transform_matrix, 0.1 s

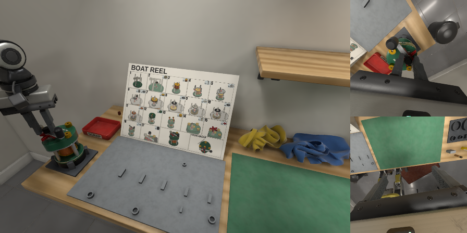R 370 -330 362, 0 0 -100, 0 -100 0, 110. L 411 471 167, 0 0 -100, -56 83 0, 23. Base. Head 13 36. Camera 126 20 481, 79 18 -58, 23 -97 0
right matrix: 1.000 0.000 0.000 0.370 0.000 -1.000 0.000 -0.330 0.000 0.000 -1.000 0.362; gripper: 0.110
left matrix: -0.831 -0.556 -0.003 0.411 -0.556 0.831 0.001 0.471 0.002 0.003 -1.000 0.167; gripper: 0.023
base: 0.000 0.000 0.000
head: 0.229 0.621

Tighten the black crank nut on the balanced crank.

right matrix: 1.000 0.000 0.000 0.370 0.000 -1.000 0.000 -0.330 0.000 0.000 -1.000 0.363
left matrix: -0.832 -0.555 -0.003 0.411 -0.555 0.832 0.001 0.471 0.002 0.003 -1.000 0.167; gripper: 0.034
